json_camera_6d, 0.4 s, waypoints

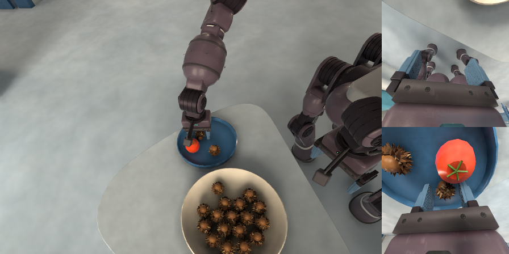R 32 24 849, 16 60 78, -98 2 18, 53. L 338 96 539, 15 60 78, -46 -66 59, 94. Camera 1113, -15 -60 -78
{"right": {"position": [0.032, 0.024, 0.849], "rotation": [-0.088, 0.800, -0.594, -0.984, 0.025, 0.179], "gripper": 0.053}, "left": {"position": [0.338, 0.096, 0.539], "rotation": [-0.876, 0.448, -0.180, -0.460, -0.660, 0.594], "gripper": 0.094}}

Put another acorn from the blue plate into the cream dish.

{"right": {"position": [0.032, 0.024, 0.849], "rotation": [-0.088, 0.799, -0.595, -0.984, 0.025, 0.179], "gripper": 0.027}, "left": {"position": [0.338, 0.096, 0.539], "rotation": [-0.876, 0.448, -0.180, -0.460, -0.660, 0.594], "gripper": 0.094}}
